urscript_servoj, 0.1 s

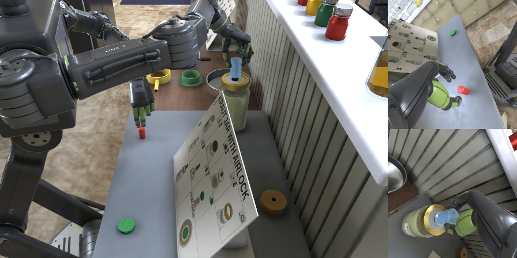R joints 95 -9 -95 56 -122 81 -116, 603 92 1062, 4 -20 -98, 100 3 3, 30, tips 15 22 125, 24 67 126, 6 66 125, -10 43 56, -22 42 51. L joints 39 57 -68 134 69 -57 -24, 262 103 888, 0 0 -100, 2 100 0, 46, tips 15 -16 124, 23 -78 126, 6 -77 125, -10 -40 66, -21 -39 60. Torso joints 474. Base. Camera 228 -754 1540, 20 74 -64, 97 -26 0
servoj([1.6656, -0.1625, -1.6503, 0.9837, -2.1330, 1.4102, -2.0295]) # right
rq_move(176) # right
set_thumb([0.015, 0.022, 0.125]) # right
set_index([0.024, 0.067, 0.126]) # right
set_middle([0.006, 0.066, 0.125]) # right
set_ring([-0.010, 0.043, 0.056]) # right
set_little([-0.022, 0.042, 0.051]) # right
servoj([0.6759, 0.9964, -1.1905, 2.3308, 1.2105, -0.9922, -0.4234]) # left
rq_move(134) # left
set_thumb([0.015, -0.016, 0.124]) # left
set_index([0.023, -0.078, 0.126]) # left
set_middle([0.006, -0.077, 0.125]) # left
set_ring([-0.010, -0.040, 0.066]) # left
set_little([-0.021, -0.039, 0.060]) # left
set_torso([0.474])
set_base([0.000, 0.000, 0.0000])

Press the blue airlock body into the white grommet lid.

servoj([1.6537, -0.1600, -1.6325, 0.9867, -2.1530, 1.4190, -2.0335]) # right
rq_move(217) # right
set_thumb([0.017, 0.044, 0.119]) # right
set_index([0.022, 0.055, 0.122]) # right
set_middle([0.006, 0.058, 0.122]) # right
set_ring([-0.011, 0.042, 0.056]) # right
set_little([-0.021, 0.041, 0.052]) # right
servoj([0.6797, 0.9977, -1.1877, 2.3353, 1.2148, -0.9960, -0.4201]) # left
set_thumb([0.014, -0.016, 0.124]) # left
set_little([-0.021, -0.039, 0.059]) # left
set_torso([0.472])
set_base([0.000, 0.000, -0.0001])
